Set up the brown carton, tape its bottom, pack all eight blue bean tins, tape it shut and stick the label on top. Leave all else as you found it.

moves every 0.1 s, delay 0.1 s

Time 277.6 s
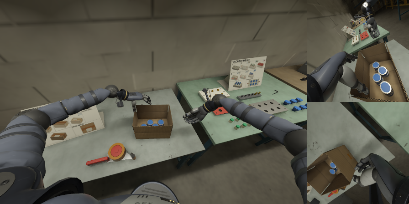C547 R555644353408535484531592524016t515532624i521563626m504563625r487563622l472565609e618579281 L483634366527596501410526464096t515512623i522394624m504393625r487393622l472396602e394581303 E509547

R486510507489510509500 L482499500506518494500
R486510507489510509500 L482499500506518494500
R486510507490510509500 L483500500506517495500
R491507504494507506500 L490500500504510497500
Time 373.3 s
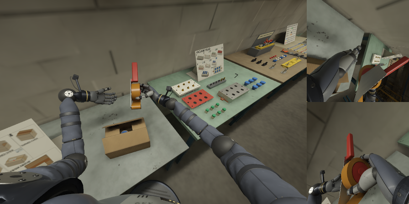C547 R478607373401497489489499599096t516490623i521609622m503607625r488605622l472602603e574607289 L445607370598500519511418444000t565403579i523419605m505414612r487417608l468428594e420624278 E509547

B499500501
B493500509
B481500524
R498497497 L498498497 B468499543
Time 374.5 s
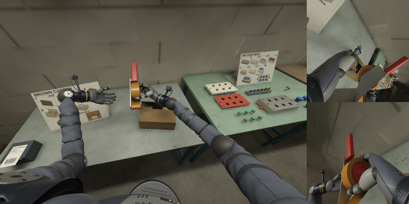C547 R478606374401497488488499599096t516490623i521609622m503607625r487605622l472602603e575607291 L445606370598500520511418444000t564405580i524419605m505416611r486422606l469431591e422625281 E509547

R504501504 L504502504
hold
hold
L499499498500501500500
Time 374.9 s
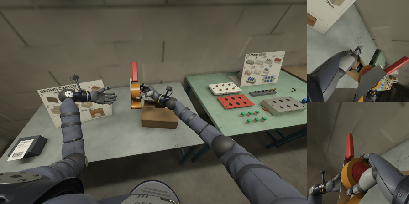C547 R478607373401497489489499599096t516490623i521609622m504607625r487605622l472602603e573607289 L445607370598500520511418444000t564405580i524419605m505416611r486422606l469431591e420625277 E509547

hold
hold
hold
hold
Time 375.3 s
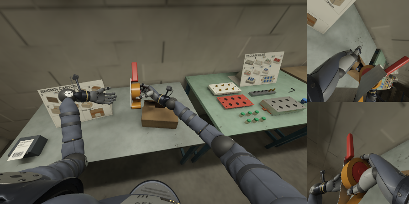C547 R478607374401497488489499599096t516490623i521609622m504607625r487605622l472602603e574607290 L445606370598500519511418444000t564405580i524419605m505416611r486422606l469431591e421624278 E509547

hold
R501495493504494495500 L489499495 B500500500
R503492488507489491500 L477499492
R505490488509487489500t496527502 L469500490501501501500
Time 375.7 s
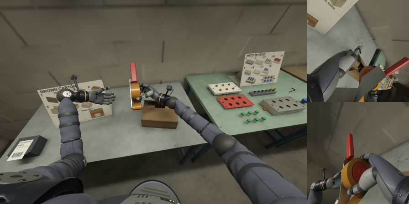C547 R479606372402502483483496598096t516490623i521609622m504607625r487605622l472602603e575606290 L442606369598500519511418444000t564405580i524419605m505416611r486422606l469431591e419624278 E509547

R504491488509487489500 L469500490502502503500
R505490488508488488500 L483499495505504507500
R506491488508488487500 L500499502507506510500
R508492490509489486500 L512499507509507513500
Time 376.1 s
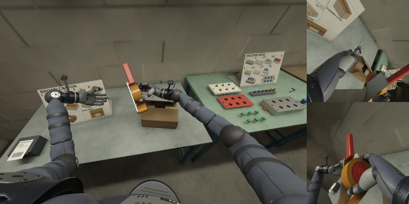C547 R481603366408522467464489593096t516490623i521609622m504607625r487605622l472602603e581597295 L432607366599506515514422439000t564405580i524419605m505416611r486422606l469431591e413622276 E509547

R510493492509491486500 L518498508510508514500
R511493493508493485500 L520498508510508514500
R511493493508493485500e513469509 L519499509510508514500
R512494494509494484500 L518499508510508514500
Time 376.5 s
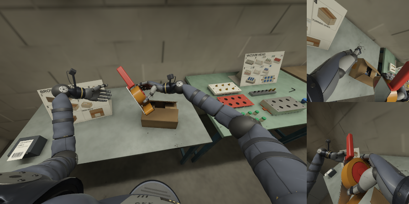C547 R485602362421546460449488585096t515490623i521609622m504607625r487605622l472602603e586586299 L439607370597525505521435427000t564405580i524419605m505416611r486422606l469431591e412620279 E509547

R513495496509495484500 L517498508509508514500
R514495497509497483500 L517498507509508514500
R515494498509498483500 L517498507510508514500
R516494499509499484500 L515498507510508514500
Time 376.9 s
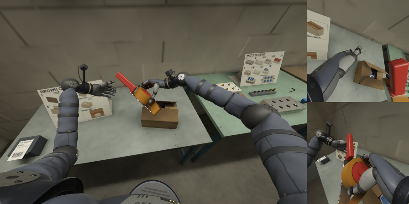C547 R491601361438569463442491581096t515490623i521609622m504607625r488605622l472602603e591573302 L447608373590544498523451416000t564405580i524419605m505416611r486422606l469431591e411617283 E509547

R516494500509499484500 L514498507510508514500
R517494501510500484500 L514498507510509513500
R518494502510502484500e508466499 L513499506509509513500
R518494503511503484500e507466498 L512499506509508514500
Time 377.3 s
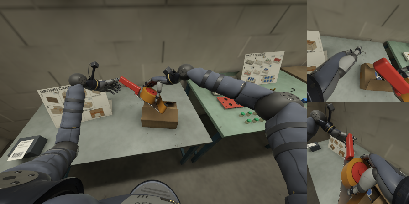C547 R499600361457586473440494580096t515490623i521609622m504607625r488604622l472602603e595560303 L452608376578562495519469407000t564405580i524419605m505416611r486422606l469431591e411615288 E509547

R518492504511503485500e505467497 L513498506510508514500e502495509
R518492504512504486500 L512498506510508514500
R519492504512504486500 L511498506509508514500
R518490505513505486500 L510496506509508514500
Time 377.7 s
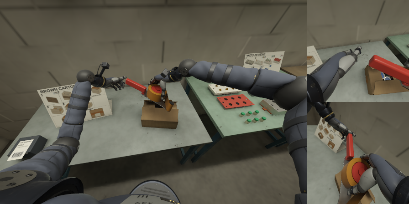C547 R508598364476597491443494582096t515490623i521609622m504607625r488604622l472602603e597546301 L457608379563578496512485402000t564405580i524419605m505416611r486422606l469431591e412612292 E509547

R518490506513506487500 L510497506509508514500
R518489505513506488500 L509497506509508514500
R519489505514506489500 L509496506509508515500
R518489505515506489500 L508497506509508515500
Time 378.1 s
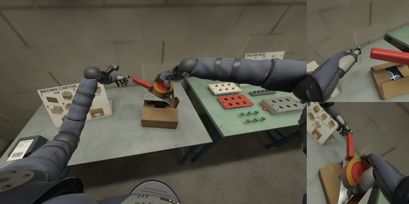C547 R517595367495599511449488585096t516490623i521608622m504607625r488604622l472602603e599536299 L460607382544590501501500400000t564405580i524419605m505416611r486422606l469431591e412609296 E509547

R518488505515506490500 L508497506509508514500
R517486505516506491500 L507496506508508514500
R516487504516506492500e503494496 L507496505508508515500
R515486504516506492500 L507496505509508515500
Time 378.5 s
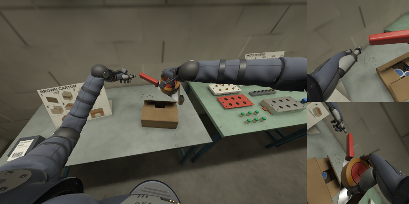C547 R525590371511594533454475585096t515489623i521607623m504606625r488603622l472602603e601532297 L463606386524597508488511401000t564405580i524419605m505416611r486422606l469431591e412605299 E509547

R515485503517506493500 L507496506509508515500
R514485502518506493500 L506494506508508515500
R514485501518505494500 L505494505508508515500
R513484501518504495500 L505494506508508515500
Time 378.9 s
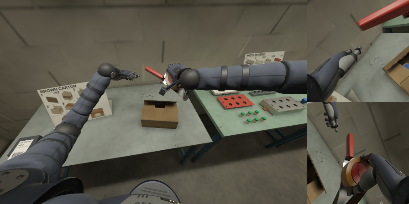C547 R532583373524581554458458581096t515489623i521607623m504606625r488603622l472602603e602532296 L465604389503598519473519406000t564405580i524419605m505416611r486422606l469431591e412602303 E509547

R513484500518504495500e502502499 L505494506508508515500
R511484499518503495500t497527502i498473504 L505493505508507515500
R510483498518502495500 L504493505508507515500
R509484496518501495500 L505493505508508515500
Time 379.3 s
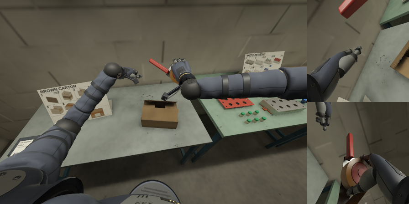C547 R537576374532562572459441569096t516489623i522606623m505606625r488603622l472602603e604533295 L466601392484594531458522412000t564405580i524419605m505416611r486422606l469431591e413599306 E509547

R508484495519500496500e503505499 L505493506508508516500
R506484495519499496500e503504499 L505493505507507516500
R505484494519498496500e505504498 L504492505507506515500
R505485493519497496500 L504492505507506515500
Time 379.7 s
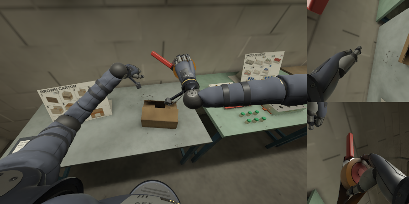C547 R541569373535538586454427551096t516489623i522605623m505606625r488603622l472602603e606536294 L467598395467584544443519420000t564405580i524419605m505416611r486422606l469431591e413596308 E509547

R504486494517497496500 L504491505508507516500
R503491496511498497500 L505491504508507516500
L504490504507506516500
R499498499 L504490504507506517500
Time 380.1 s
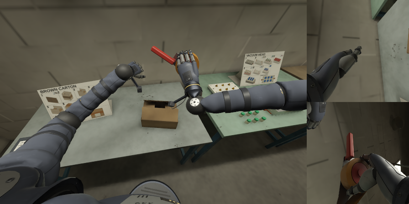C547 R542564371533518593449421533096t516489623i522605623m505606625r488603622l472602603e608539293 L469594398453568556432513428000t564405580i524419605m505416611r486422606l469431591e414593311 E509547

L504490504507506517500
L504490504507506516500
L504490504507506516500
L504490504507505517500
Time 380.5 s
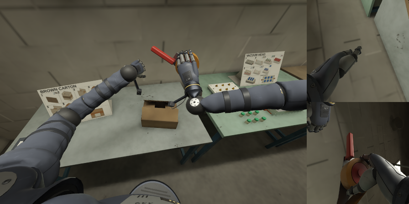C547 R542564371533518593449421533096t516489623i522605623m505606625r488603622l472602603e608539293 L470589400444549567424502435000t564405580i524419605m505416611r486422606l469431591e415590313 E509547

L504490503507505517500
R500499500 L505489503507505516500
Rt497527502i498476504m500484501r501490502 L505490503507505516500
L505489502507505517500
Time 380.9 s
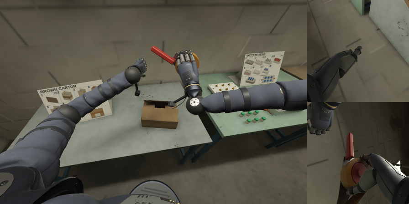C547 R542564371533518593449421533096t516489623i522605623m505606625r488603622l472602603e608539293 L472584402440527575421489440000t564405580i524419605m505416611r486422606l469431591e415587314 E509547

L505489502507504517500
L506489501507504517500
L506489501506504517500
L506489501506504517500
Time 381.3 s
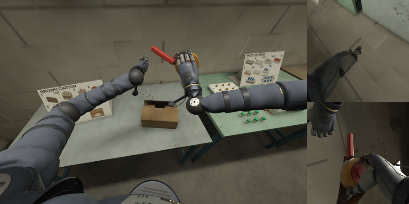C547 R542564371533518593449421533096t517489623i522605623m504606625r488603623l472602603e608539293 L475579404441503581422474444000t564405580i524419605m505416611r486422606l469431591e416585316 E509547

L506489501507504517500
L506490501507504517500e500490504
L506490501507503517500
L506490500507503517500
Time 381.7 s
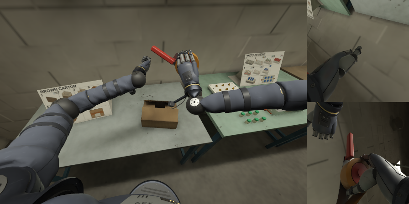C547 R542564371533518593449421533096t517489623i522605623m504606625r488603623l472602603e608539293 L477573405447480583427460444000t564405580i524419605m505416611r486422606l469431591e416581317 E509547

L507491499507503518500
L507491499507503518500
L507491499507503517500
L507491499507502517500
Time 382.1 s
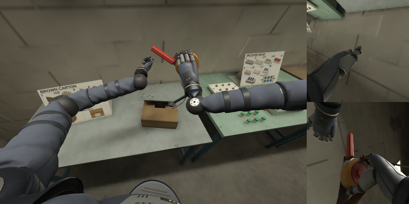C547 R542564371533518593449421533096t517489623i522605623m504606625r488603623l472602603e608539293 L481569405459459582437448443000t564405580i524419605m505416611r486422606l469431591e416578318 E509547

Rt495527502m501484501r501491502 L507492498507502517500
L508493498507502517500
L507492498507502518500
L507492497507502518500
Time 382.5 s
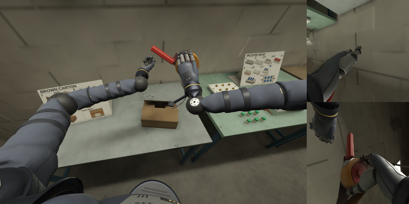C547 R542564371533518593449421533096t517488623i522605623m505606625r488603623l472602603e608539293 L485565404474442577450440438000t564405580i524419605m505416611r486422606l469431591e416576319 E509547

L507493497507501517500e498490502
L507494497507501517500
L507495497507501517500
L507496497507501517500
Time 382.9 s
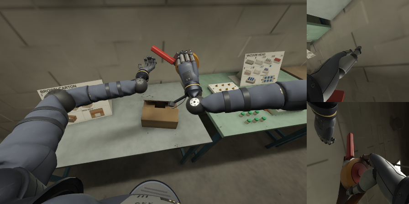C547 R542564371533518593449421533096t517488623i522605623m505606625r488603623l472602603e608539293 L489561403493430571465435433000t564405580i524419605m505416611r486422606l469431591e415572320 E509547

L507496497507501517500
L507497496508501518500
L507497496507501516500
L504499497504500510500
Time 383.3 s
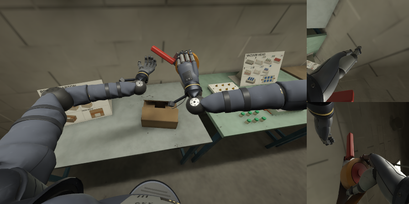C547 R542564371533518593449421533096t517488623i522605623m505606625r488603623l472602603e608539293 L493560401513423563481436426000t564405580i524419605m505416611r486422606l469431591e414570320 E509547

hold
L500499499
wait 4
R501499499 L500499499
hold
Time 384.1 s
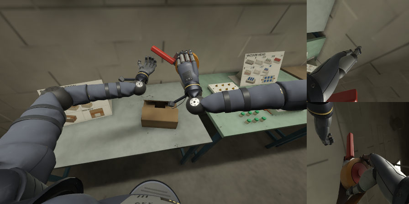C547 R542564371533518593449421533096t517488623i522605623m505606625r488603623l472602603e608539293 L494560401517423561485437424000t564405580i524419605m505416611r486422606l469431591e414569320 E509547

hold
hold
L503499498504501507500
L506499496507501514500
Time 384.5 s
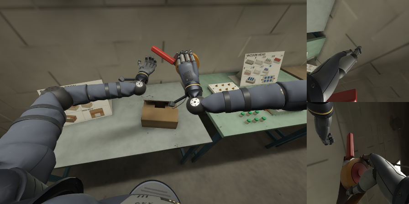C547 R542564371533518593449421533096t517488623i522605623m505606625r488603623l472602603e608539293 L494559401518423561485437424000t564405580i524419605m505416611r486422606l469431591e414569320 E509547

L507498496508500517500
L507498496508500518500e498489501
L507498495508501518500
Rt494527502i499476504r501492501 L507497495507501516500
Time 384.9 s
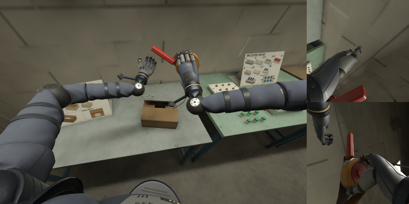C547 R542564371533518593449421533096t517488623i522605623m505606625r488603623l472602603e608539293 L498559399539423551500445417000t564405580i524419605m505416611r486422606l469431591e414567320 E509547

L504499497504500510500
hold
hold
hold
L505491495500499500500
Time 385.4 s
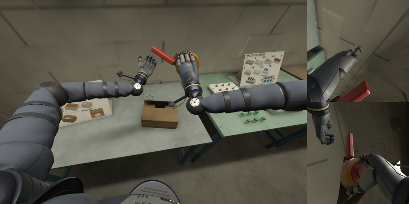C547 R542564371533518593449421533096t516489623i522605623m505606625r489603623l472602603e608539293 L500559398548426547506449414000t564405580i524419605m505416611r486422606l469431591e413564320 E509547

L510482491500497501500
L515473487500496501500
L517469486500496500500
L517471490500497500500
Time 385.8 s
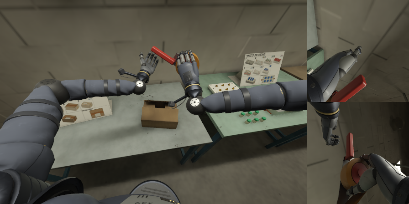C547 R542564371533518593449421533096t516489623i522605623m505606625r489603623l472602603e608539293 L503552395547427549510449414000t564405580i524419605m505416611r486422606l469431591e415561322 E509547

L514476495
L512479497e509488504
L509481498e509487504
Re499499500 L506488498
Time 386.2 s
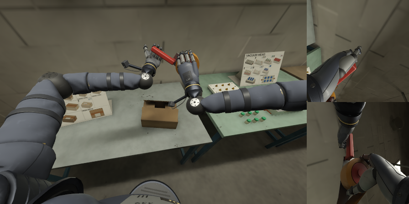C547 R542564371533518593449421533096t516489623i522605623m505606625r489603623l472602603e608539293 L510541392546427550512449415000t564405580i524419605m505416611r486422606l469431591e420555324 E509547

hold
hold
Li499511494m500512494r501511494l501509494
Li499513493m500514492r501513492l501511493
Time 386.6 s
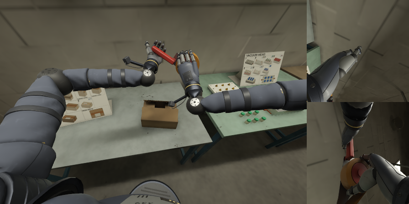C547 R542564371533518593449421533096t516489623i522605623m505606625r489603623l472602603e608538293 L511539392546427550512449415000t564405580i524419605m505416611r486422606l469431591e421554325 E509547

Li499505498m500514492r501513492l501507496
Li500494504m500512490r501511491l499496503
Lm500511490r500510490
Lm500509489r500508489
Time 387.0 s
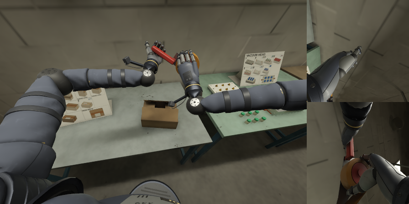C547 R542564371533518593449421533096t516489623i522605623m505606625r488603623l472602603e608538293 L511539392546427550512449415000t564405580i522427601m505433601r488438596l470439587e421554324 E509547

Lm500507489r500507489
Lm500507489r500501499
Lm500507488r500498504
Li499505496m500501499r500501499l501503497
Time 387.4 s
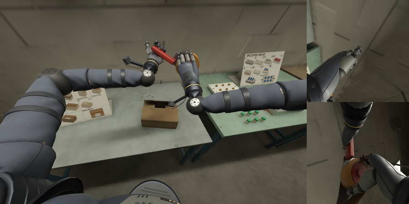C547 R542564371533518593449421533096t516489623i522605623m505606625r488603623l472602603e608538293 L511539392546427550512449415000t564405580i523423604m505444586r488447584l469435589e421554324 E509547

Li500506496m500501499r500501498l501504497
Li500507496m500501498
Li500506496m500501497r500502497l500504498
Li500506496m500501497l500504497
